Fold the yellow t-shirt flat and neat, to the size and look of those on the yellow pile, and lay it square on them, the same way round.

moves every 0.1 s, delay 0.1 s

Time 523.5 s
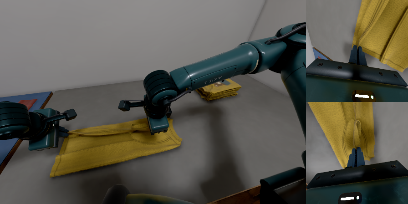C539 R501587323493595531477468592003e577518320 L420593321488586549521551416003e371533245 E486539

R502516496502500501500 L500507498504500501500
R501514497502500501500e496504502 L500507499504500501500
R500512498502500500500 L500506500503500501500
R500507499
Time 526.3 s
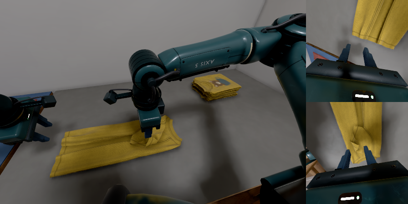C539 R494577314497599511476488596041e569514320 L413580315492595529524530408040e370527241 E486539

L499498501498500499500
R500500500 L500500500
hold
R500501501499500500492
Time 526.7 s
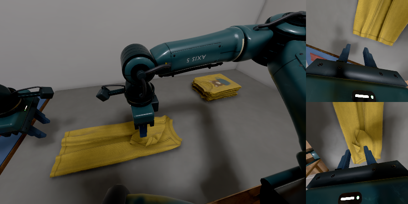C539 R492576313498600509476491597041e568514321 L412579315494597525524526406040e370527242 E486539

R503503504e503500499
R505506507499499500484e506501499
R505508509
R505509510499500500492
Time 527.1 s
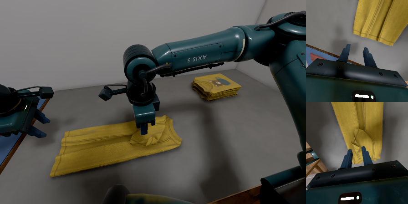C539 R494578315498600508475492597025e570514320 L412579315494597525524526406040e370527242 E486539

R505511510
R505511510499500500493
R505512510498500499500
R504513510498500499500
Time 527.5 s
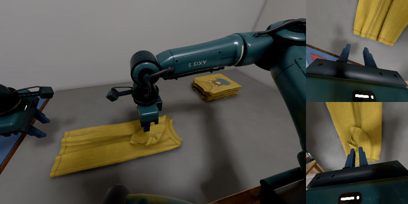C539 R496582319498600507476493597009e572517321 L412579315494597525524526406040e370527242 E486539

R503514510498500499500
R503513511497500499491
R503514510497500500500
R502514508497500500500
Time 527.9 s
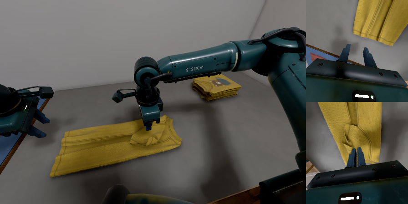C539 R497588324499600502475498597000e573522322 L412579315494597525524526406040e370527242 E486539

R501514505
R500514501499500499500
R500513499
R500511497
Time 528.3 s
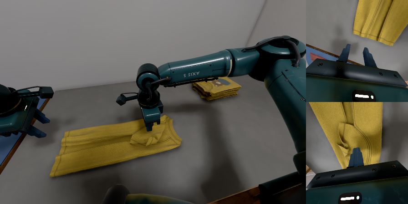C539 R498594326500600500475500597000e572525323 L412579315494597525524526406040e370527242 E486539

R501508495
R502504492
R503501490
R504500489
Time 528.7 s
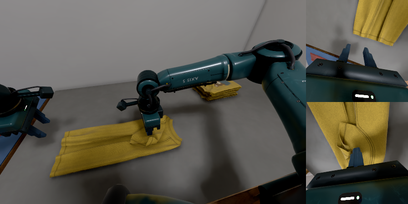C539 R498597323500600500475500597000e572526323 L412579315494597525524526406040e370527242 E486539

R504500488
R504500488
R504500488
R504501488
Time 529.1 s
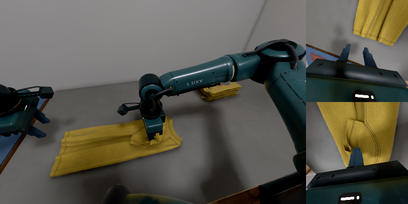C539 R500597318500600500475500597000e574526322 L412579315494597525524526406040e370527242 E486539

R504501489
R505502489e503497499
R504502489
R503502490
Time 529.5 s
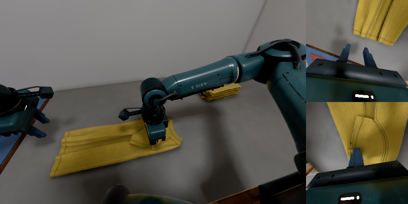C539 R502598314500600500475500597000e575526322 L412579315494597525524526406040e370527242 E486539

R503502491
R503502492
R502502494
R501501496
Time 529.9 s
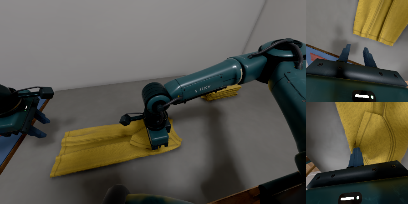C539 R503599310500600500475500597000e575526322 L412579315494597525524526406040e370527242 E486539

R501496496
R500490496500500500514
R498481496500500500510
R494474495500500500525
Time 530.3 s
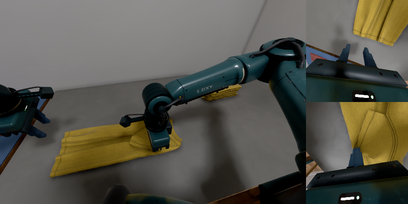C539 R503596308500600500476500597002e575524322 L412579315494597525524526406040e370527242 E486539

R486471496
R479472497500500500520
R472476497
R470481496e471487501
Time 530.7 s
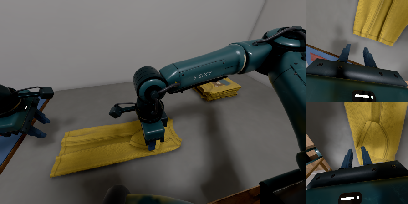C539 R498585306500600500476500597031e571519322 L412579315494597525524526406040e370527242 E486539

R479490497e479491500
R492497499
hold
hold
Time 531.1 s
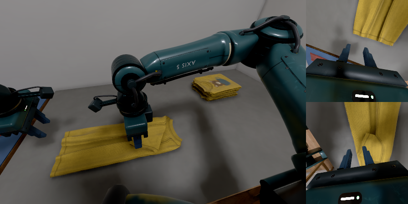C539 R489580305500600500476500597033e562515322 L412579315494597525524526406040e370527242 E486539

hold
B499505500
B499513500
B499521501
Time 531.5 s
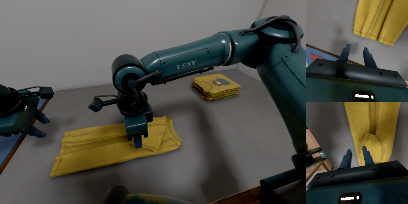C539 R489580305500600500476500597033e561515321 L412579315493597525524526406040e369527241 E486539

B499527501
B499529501
B499528500
B499524500
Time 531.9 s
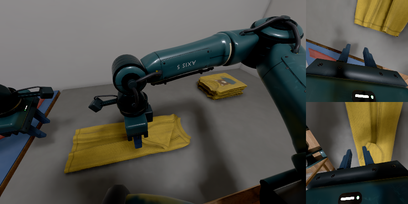C539 R489580305500600500476500597033e561515321 L412579315494597525524526406040e369527241 E486539

B499516500
B500507501
hold
hold
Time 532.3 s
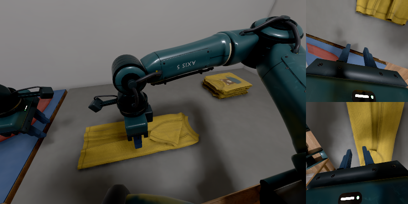C539 R489580305500600500476500597033e563515322 L412579315494597525524526406040e371527242 E486539

hold
hold
hold
R498500505500504500504 L502500498500504501494
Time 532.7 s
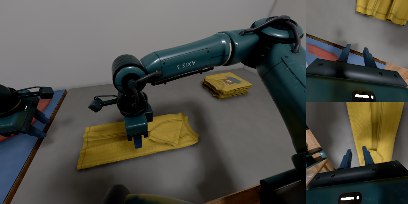C539 R489580305500600500476500597033e562515322 L412579315494597525524526406040e370527242 E486539

R496500510500508500500 L504500496499508502500
R494500514500510500500 L505500495498509502500
R493500515500511500497 L506500494498510502500
R492500516500512500500 L507500494499511502500
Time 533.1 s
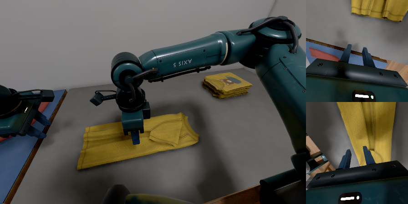C539 R487580311500600500489500599035e561516322 L414579313494597524511524404034e370527242 E486539

R491499516500513500500 L507501493499512503500
R490499517500514500500 L508501493498513503500
R489500517500515500500 L509501493498513503500
R488501517500515500500 L509501493498514503500
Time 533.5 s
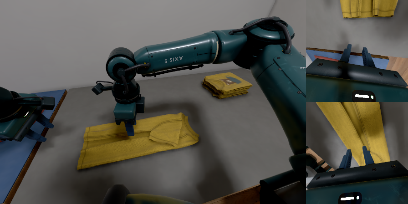C539 R483580318500600500509500600034e558516322 L417579310494597523492523403034e370527242 E486539

R487500516500515500500 L509501492498514503500
R486500515501516500500 L510501493498515503500
R486500514501517500500 L511501493498515503500
R485500513500516500500 L511501493498516503500
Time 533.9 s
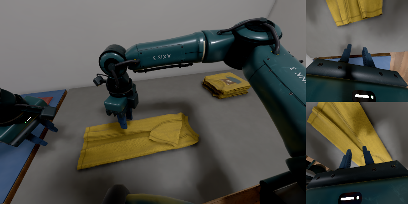C539 R478580324500600500530500596034e554516322 L421580308495597522473520406034e371527243 E486539

R485500511500516500500 L511501493498516503500e502496504
R485500509500517500500 L511502493498516503500e503495505
R485500507500517500500 L511501494498516503500
R484501506500516500500 L512502494498516503500
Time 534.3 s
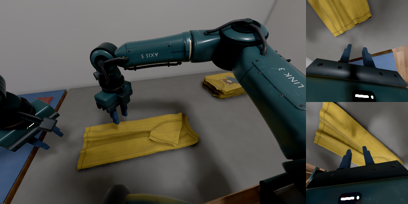C539 R471580329500600500555500584034e545517322 L426580304495598520448515416034e372525245 E486539

R482502505500516500500 L512503494499516503500
R481503504500516500500 L512504495499516503500
R480504503501515500500 L512504495498515503500
R479505502501515501500 L512505495498515503500
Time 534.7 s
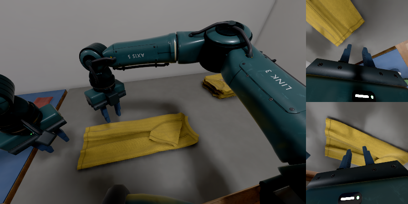C539 R464581330501600499571500571034e539517321 L431581302495598519431511428034e373525247 E486539

R478505502500515501500 L512505495499515503500
R478506501500514500500 L512506496499514502500
R478506500500513500500 L512506496499514502500
R478506499500513500500 L511506497499513502500e505497509
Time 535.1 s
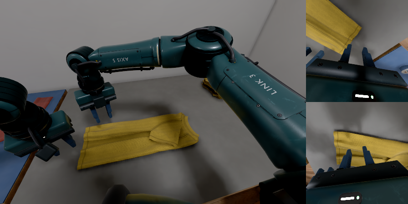C539 R455584331500600500584500554034e530519319 L436584300496598518417506445034e374525251 E486539

R478506498500512500500 L511506497499513502500
R479507498500511500500 L510506498499512502500
R480507498500511500500 L510506498499511502500
R481506497501510500500 L509505498499510502500
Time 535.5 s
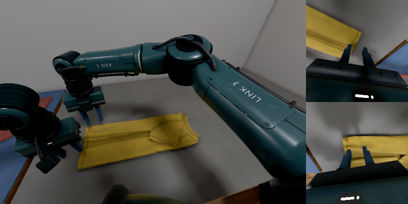C539 R445587330500600499593500536034e518523314 L441587299496598518407503463034e377525256 E486539

R482505497501509500500 L508505498499509501500
R484505497500507500500 L508505498499508501500
R487505497500506501500 L507505499499507501500
R492503498500504501500 L504502499500505501500
